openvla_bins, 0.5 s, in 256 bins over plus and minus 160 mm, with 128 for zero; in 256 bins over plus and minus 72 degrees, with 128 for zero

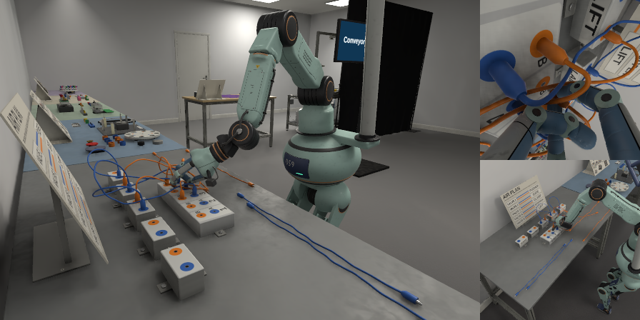R -196 65 859, -83 53 18, -56 -80 -22, 18, tips 0 28 103, 11 -2 142, -11 -1 142. Base. Camera 390, 1 -95 -30

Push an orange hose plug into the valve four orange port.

128 134 131 128 128 128 26 128 128 128 128 128 128 128 128 128 128 128 128
